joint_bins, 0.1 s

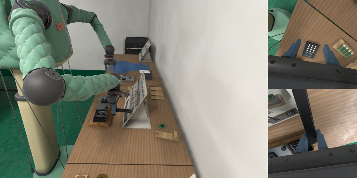R joints 57 59 -95 127 -125 75 -100, 503 -241 150, 0 0 -100, -12 -99 0, 24. L joints 69 82 -112 136 -126 64 -7, 401 395 181, 0 0 -100, 94 34 0, 64. Torso joints 933. Base. Camera 603 -1183 745, 2 91 -42, 100 0 3

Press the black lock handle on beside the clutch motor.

126 120 127 132 124 134 136 1 128 128 128 128 128 128 128 148 128 128 128 128
